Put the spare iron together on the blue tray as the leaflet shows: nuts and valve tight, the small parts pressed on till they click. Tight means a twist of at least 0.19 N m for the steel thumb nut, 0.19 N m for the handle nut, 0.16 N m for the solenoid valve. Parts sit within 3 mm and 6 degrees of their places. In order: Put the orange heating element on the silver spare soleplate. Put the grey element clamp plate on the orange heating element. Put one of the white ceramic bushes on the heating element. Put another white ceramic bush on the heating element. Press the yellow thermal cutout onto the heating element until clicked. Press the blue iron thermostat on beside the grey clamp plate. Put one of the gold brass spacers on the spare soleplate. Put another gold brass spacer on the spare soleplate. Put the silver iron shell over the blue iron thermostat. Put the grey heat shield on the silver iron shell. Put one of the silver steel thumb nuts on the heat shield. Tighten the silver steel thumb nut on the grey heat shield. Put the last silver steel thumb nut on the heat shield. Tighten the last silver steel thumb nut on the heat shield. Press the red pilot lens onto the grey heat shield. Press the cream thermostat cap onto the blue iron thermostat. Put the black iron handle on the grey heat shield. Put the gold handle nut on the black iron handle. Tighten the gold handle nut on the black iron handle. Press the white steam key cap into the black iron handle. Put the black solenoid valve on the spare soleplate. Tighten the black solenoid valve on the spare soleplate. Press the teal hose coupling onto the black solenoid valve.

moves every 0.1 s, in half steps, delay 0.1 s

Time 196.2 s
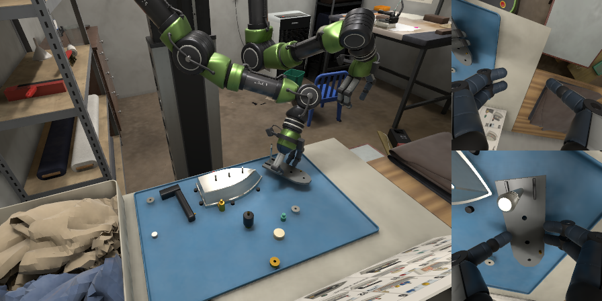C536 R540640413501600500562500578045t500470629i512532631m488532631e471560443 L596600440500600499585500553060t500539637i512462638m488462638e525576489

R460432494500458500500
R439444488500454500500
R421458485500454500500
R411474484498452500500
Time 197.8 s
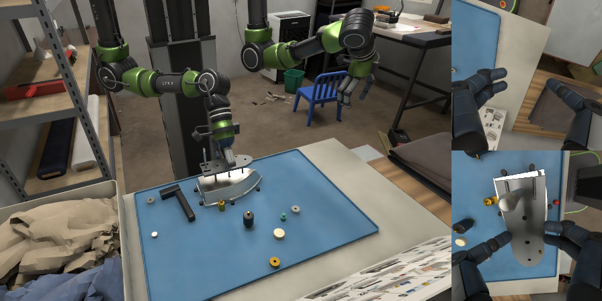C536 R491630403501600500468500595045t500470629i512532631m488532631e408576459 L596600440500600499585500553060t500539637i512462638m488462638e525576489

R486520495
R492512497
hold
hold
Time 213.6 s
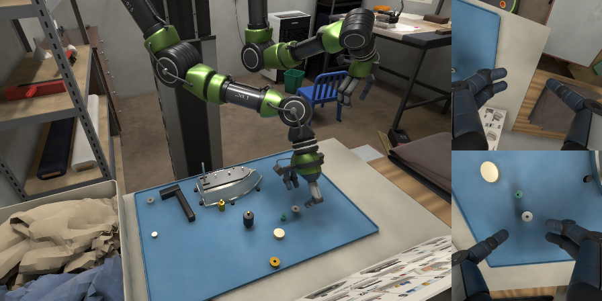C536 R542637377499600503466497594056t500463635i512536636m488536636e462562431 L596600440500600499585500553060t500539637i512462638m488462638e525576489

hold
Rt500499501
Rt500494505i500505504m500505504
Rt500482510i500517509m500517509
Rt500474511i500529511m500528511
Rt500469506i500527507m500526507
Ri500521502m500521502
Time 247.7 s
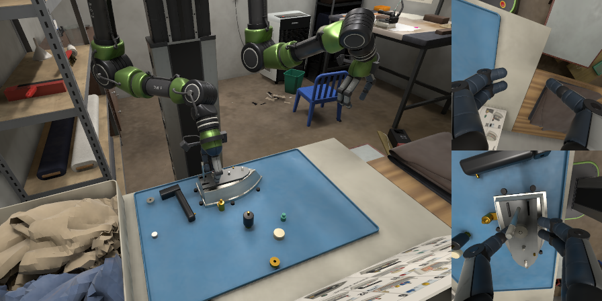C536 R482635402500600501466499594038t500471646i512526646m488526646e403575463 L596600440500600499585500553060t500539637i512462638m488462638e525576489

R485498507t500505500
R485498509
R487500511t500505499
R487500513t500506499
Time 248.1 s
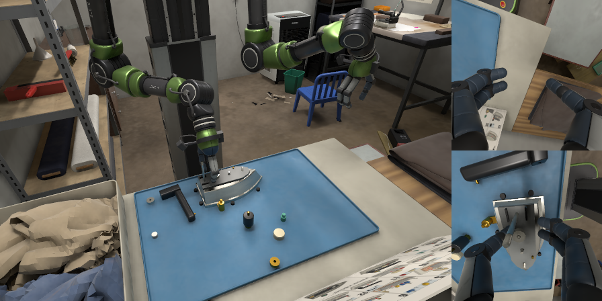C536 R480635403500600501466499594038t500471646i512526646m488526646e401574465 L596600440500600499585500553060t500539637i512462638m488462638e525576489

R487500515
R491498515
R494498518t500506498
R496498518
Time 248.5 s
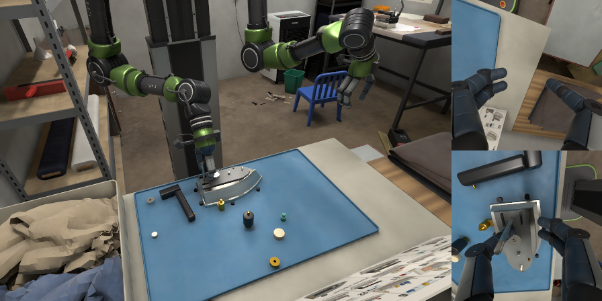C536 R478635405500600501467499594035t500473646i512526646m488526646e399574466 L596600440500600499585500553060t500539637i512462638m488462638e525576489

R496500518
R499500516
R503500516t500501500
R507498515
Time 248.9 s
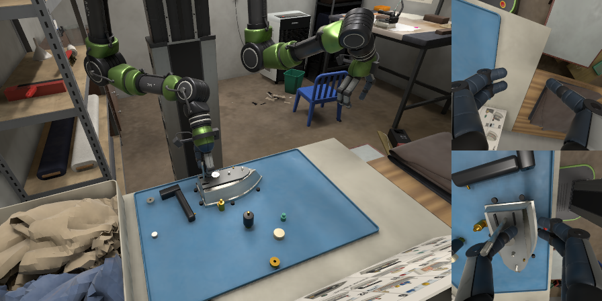C536 R477635407500600501467499594032t500477644i512526646m488526646e397573466 L596600440500600499585500553060t500539637i512462638m488462638e525576489

R507498515t500498501
R507500515t500497501
R509500513t500497501
R511500511t500496501
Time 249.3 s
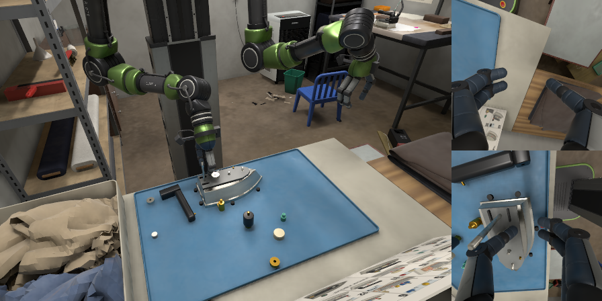C536 R479635410500600501467499594033t500476645i512526646m488526646e397573465 L596600440500600499585500553060t500539637i512462638m488462638e525576489

R515500509
R515500507t500496501
R518500506t500496501
R516500503t500495501
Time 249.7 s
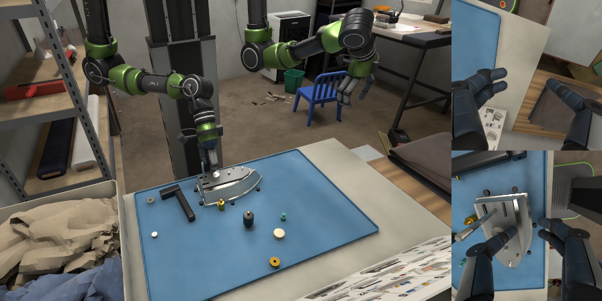C536 R481635411500600501467499594033t500475645i512526646m488526646e398574464 L596600440500600499585500553060t500539637i512462638m488462638e525576489

R516500499
R514500497t500494501
R515500493
R515500493t500494501
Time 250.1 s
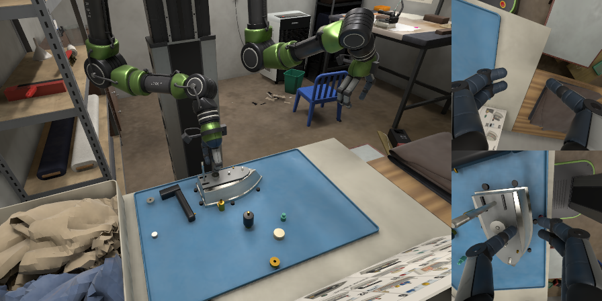C536 R483635411500600501466499594034t500475645i512526646m488526646e400574462 L596600440500600499585500553060t500539637i512462638m488462638e525576489

R513500491t500494501
R509502489
R505500486
R503500484
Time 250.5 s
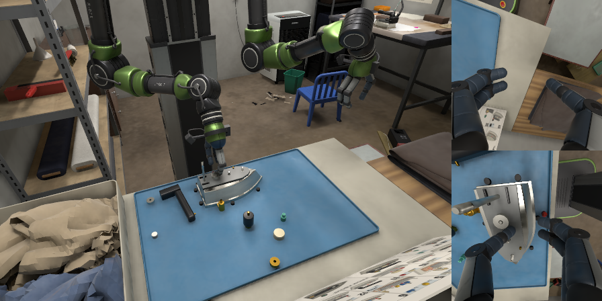C536 R486635409500600501466499594036t500472646i512526646m488526646e402575461 L596600440500600499585500553060t500539637i512462638m488462638e525576489

R503500484
R501500484
R497500486
R495500487t500499500
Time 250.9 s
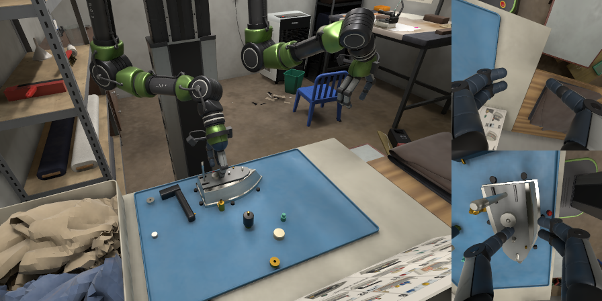C536 R487635407500600501466499594039t500470646i512526646m488526646e404575461 L596600440500600499585500553060t500539637i512462638m488462638e525576489

R495498487
R495498487t500501500
R495498487
R491500491t500502499
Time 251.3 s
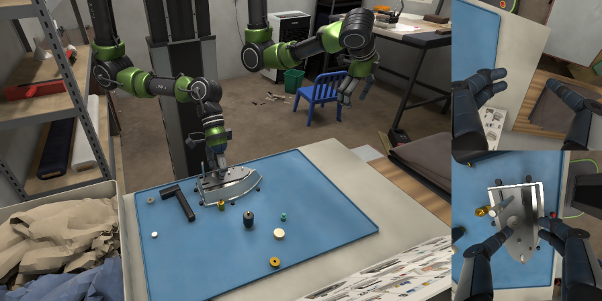C536 R486635404500600502466498594039t500470646i512526646m488526646e405575461 L596600440500600499585500553060t500539637i512462638m488462638e525576489

R489500493t500502499
R487500493t500502499
R489498493t500503500
hold
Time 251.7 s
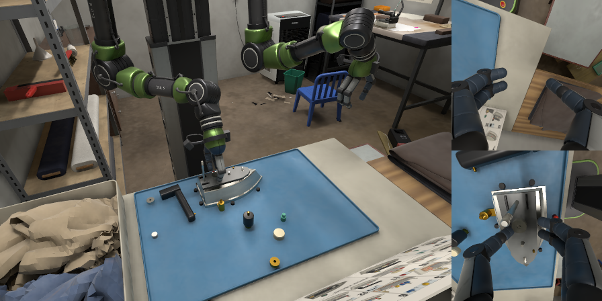C536 R485635403500600501466499594038t500471645i512526646m488526646e405575462 L596600440500600499585500553060t500539637i512462638m488462638e525576489

Rt500503500
hold
hold
R501502490
R504502480
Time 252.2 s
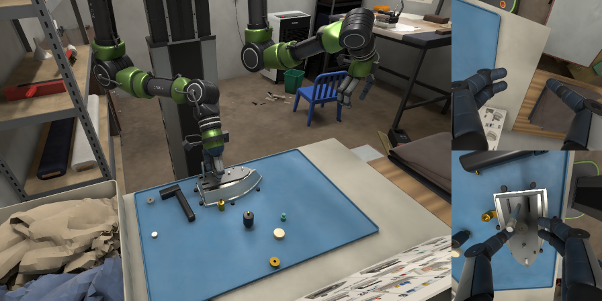C536 R484635402500600501466499594036t500473646i512526646m488526646e405575462 L596600440500600499585500553060t500539637i512462638m488462638e525576489

R506502480t500502500
R503500490
Rt500499500
Rt500499500
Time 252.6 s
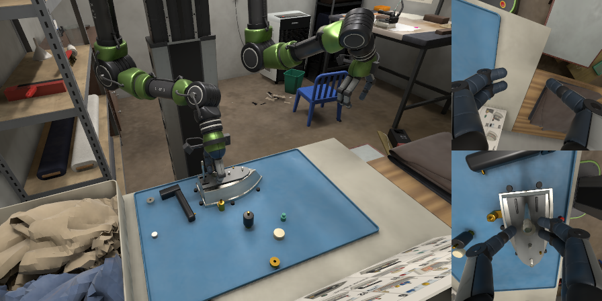C536 R485635399500600502466498594035t500474645i512526646m488526646e407576461 L596600440500600499585500553060t500539637i512462638m488462638e525576489

hold
Rt500504500i500496500m500496500
Rm500495500
R498498504500496500500i500496500
R498498504500472500500t500505498i500497499m500497499
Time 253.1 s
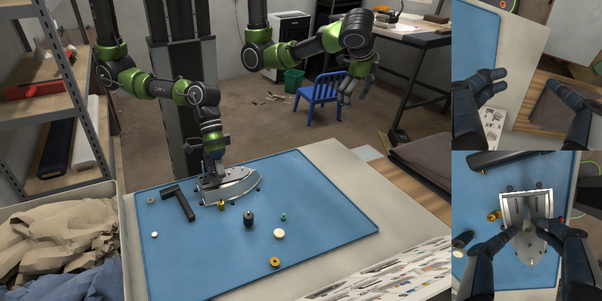C536 R485635399500600501465499594028t500476646i512522646m488522646e407576461 L596600440500600499585500553060t500539637i512462638m488462638e525576489

R498500504500448500500
R498502502500452498500t500506498i500496499m500497499
R498502502500472498500t500505499m500497499
Rt500497502i500501501m500501501
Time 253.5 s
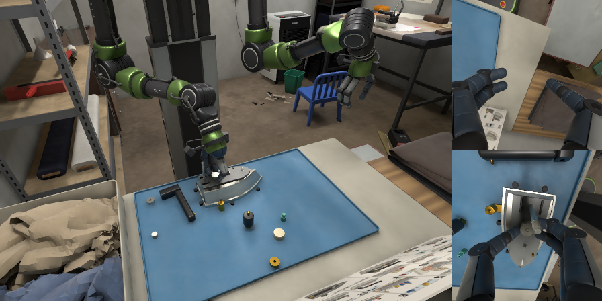C536 R485635399500600501444499583020t500482643i512519645m488519645e405575463 L596600440500600499585500553060t500539637i512462638m488462638e525576489

hold
Rt500495502
Rt500495502
Rt500495501
Rt500495501
Rt500495501
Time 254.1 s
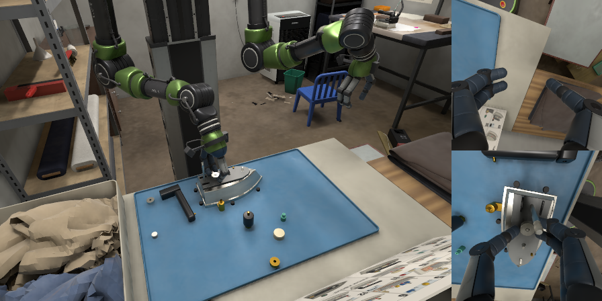C536 R485635400500600501443499582026t500478645i512521646m488521646e405575463 L596600440500600499585500553060t500539637i512462638m488462638e525576489

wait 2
R498500500t500501500i500499500m500499500
R498498500t500509497i500493498m500493498
Rt500518493i500486495m500486495
Rt500522491i500483494m500483494
Rt500515494i500489496m500489496
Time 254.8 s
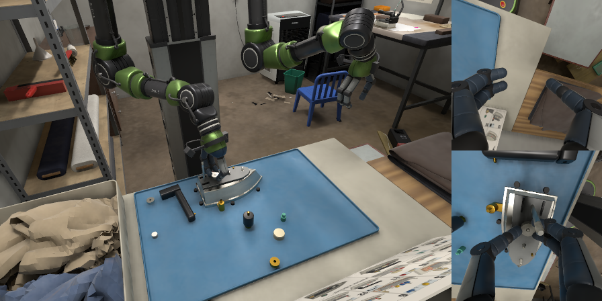C536 R485635399500600502443499582013t500485643i512515645m488514644e405575463 L596600440500600499585500553060t500539637i512462638m488462638e525576489

Rt500508497i500493498m500495499
Rt500502500i500498500m500499501
Rt500503499i500497499m500498500
Rt500509497i500492498m500493498
R500498502t500512495i500490497m500491497
Rt500514495i500489497m500491497
Rm500491497
Ri500489496
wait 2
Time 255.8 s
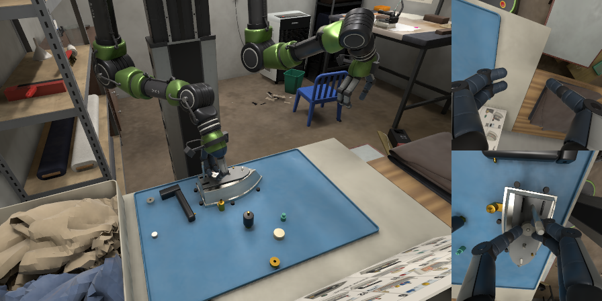C536 R485635399500600502443498582012t500485644i512515646m488514645e405575463 L596600440500600499585500553060t500539637i512462638m488462638e525576489

R498498502498524500500t500514494i500488495m500490496
R498498502498546500500t500517492i500486494m500488495
R498498504498564500500t500519491i500484494m500486494
R498498504500568500500t500520490i500484493m500485494
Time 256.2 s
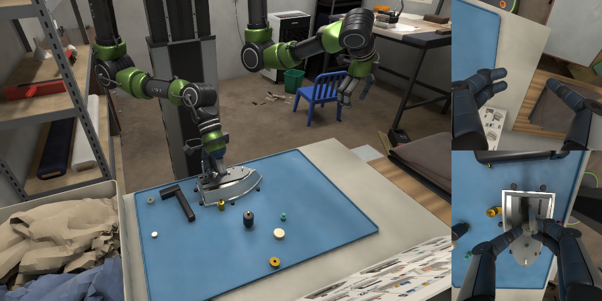C536 R485635399500600501467499594012t500485644i512514645m488513645e406575462 L596600440500600499585500553060t500539637i512462638m488462638e525576489

R498498504500570500500m500486494
R498498504500570500500
R498498504500570500500
R498498504500570500500
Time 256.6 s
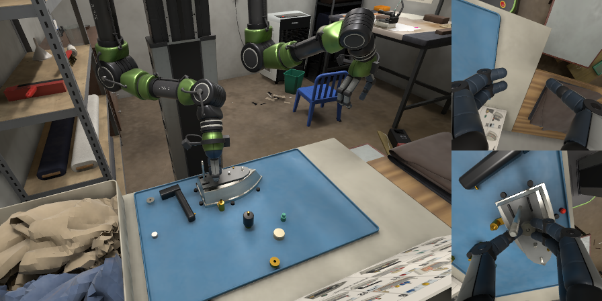C536 R485635399501600501508499600011t500485644i512514645m488513645e410576459 L596600440500600499585500553060t500539637i512462638m488462638e525576489

R498498504500570502500
R498498504500566502500
R498498504500546502500
hold
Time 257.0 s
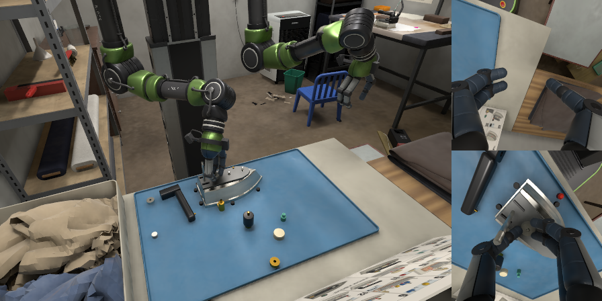C536 R485635399501600501541499591011t500485644i512514645m488513645e415577456 L596600440500600499585500553060t500539637i512462638m488462638e525576489

R500498504500508500500
hold
hold
R498498502
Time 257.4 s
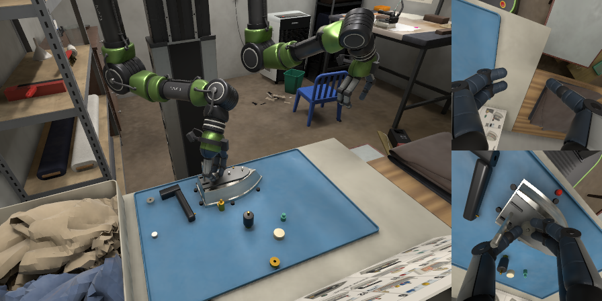C536 R485635399501600500543499590011t500485644i512514645m488513645e416577455 L596600440500600499585500553060t500539637i512462638m488462638e525576489

hold
hold
hold
hold
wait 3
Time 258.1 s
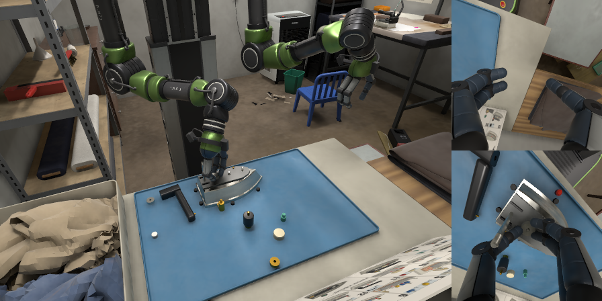C536 R485635400501600501543499590014t500483644i512515646m488514646e416577455 L596600440500600499585500553060t500539637i512462638m488462638e525576489

Rt500519491i500486494m500487495
Rt500509497i500493498m500494498
Rt500499500i500500501m500500501
Rt500498500i500501500m500501500
R498500502t500498500i500502500m500503500
Ri500502499m500502499
hold
Rt500500499
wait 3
R500498502500494500500
R498500502500462500500
